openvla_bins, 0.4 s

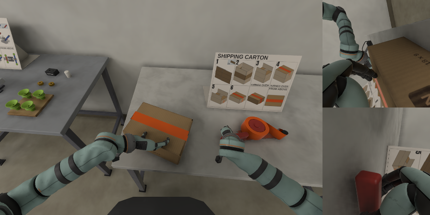R 335 139 650, 69 34 63, -20 -75 63, 33, tips 13 16 105, 18 61 105, 4 62 105. L -23 122 560, 36 -21 91, -92 -25 30, 81, tips 11 8 103, 18 -84 106, 3 -90 105. Base. Head 0 45. Camera 620, 0 -64 -76

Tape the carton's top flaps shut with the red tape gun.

128 128 128 128 128 128 63 128 132 128 128 123 128 128 123 128 128 128 128 128 128 128 211 131 129 127 128 128 128 128 128 128 128 128 128 128 128
